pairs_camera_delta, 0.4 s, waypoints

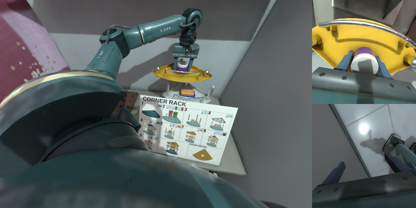R 236 927 419, 3 71 71, -94 -22 26, 110. L 133 -176 550, 0 70 72, -99 -11 11, 58. Base. Head 52 46. Camera 1390, 0 -70 -72

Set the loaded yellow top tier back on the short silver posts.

R: position x=+0 y=+1 z=+0 | L: position x=+53 y=+15 z=+6 rotation rx=+0.1 ry=+0.4 rz=+0.0 grip=-10 | base forward=-1 left=+0 turn_left=+0.0
